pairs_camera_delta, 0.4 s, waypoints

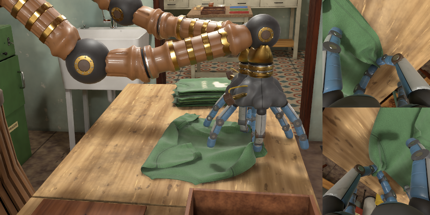R 244 91 1035, 4 94 33, 12 -34 93, 0, tips 0 -11 179, 116 0 177, 0 9 179, -116 0 177. L 259 66 1234, 3 94 34, 41 -32 85, 3, tips 0 14 172, 126 0 173, 0 -8 168, -126 0 173. Camera 500, -3 -94 -34

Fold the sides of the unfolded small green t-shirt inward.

R: position x=+0 y=+0 z=+0 rotation rx=-0.1 ry=+0.1 rz=-0.2 grip=-1 thumb thumb_x=+0 thumb_y=+27 thumb_z=-19 index index_x=+1 index_y=+0 index_z=+0 middle middle_x=+0 middle_y=-38 middle_z=-30 ring ring_x=+0 ring_y=+0 ring_z=+0 | L: position x=-1 y=+1 z=+0 rotation rx=+0.0 ry=+0.0 rz=+0.0 grip=+9 thumb thumb_x=+0 thumb_y=+4 thumb_z=+4 index index_x=+4 index_y=+0 index_z=-3 middle middle_x=+0 middle_y=-8 middle_z=+8 ring ring_x=-5 ring_y=+0 ring_z=-3
